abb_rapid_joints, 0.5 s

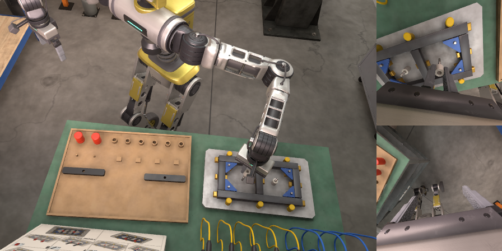R joints 83 54 -57 123 -78 115 -109, 343 -212 226, 0 0 -100, 0 -100 0, 110. L joints 102 121 -99 101 -95 93 -14, 180 604 96, 0 0 -100, 11 -99 0, 18. Torso joints 411. Base. Camera 639 666 1032, -42 -31 -85, -66 75 6
T_ROB_R: MoveAbsJ [82.6,53.7,-57.3,123.4,-78.3,114.6,-109.1], vmax, fine, tool0;
T_ROB_R: g_MoveTo 110.0;
T_ROB_L: MoveAbsJ [101.8,121.2,-98.6,100.7,-95.4,92.7,-13.7], vmax, fine, tool0;
T_ROB_L: g_MoveTo 18.4;
Set_torso [410.9];
Set_base [0.0,0.0,0.0];

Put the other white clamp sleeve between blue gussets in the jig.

T_ROB_R: MoveAbsJ [82.7,53.7,-57.3,123.4,-78.3,114.6,-109.0], vmax, fine, tool0;
T_ROB_L: MoveAbsJ [101.5,121.2,-99.7,100.7,-95.7,91.2,-13.5], vmax, fine, tool0;
T_ROB_L: g_MoveTo 0.0;
Set_base [0.0,0.1,0.0];
